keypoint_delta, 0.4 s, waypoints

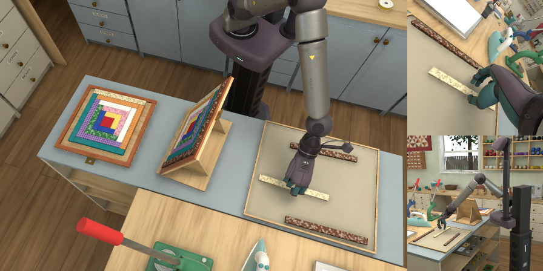R 321 960 309, 0 100 0, -31 0 -95, 28, tips 15 25 124, 24 68 125, 6 68 125, -10 40 66, -21 39 59. Base. Camera 1894, 1 89 45, 100 -1 0

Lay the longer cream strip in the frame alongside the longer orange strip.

R500528500498500496501500504t500500500m500500500r500500500l501500500 B500500500
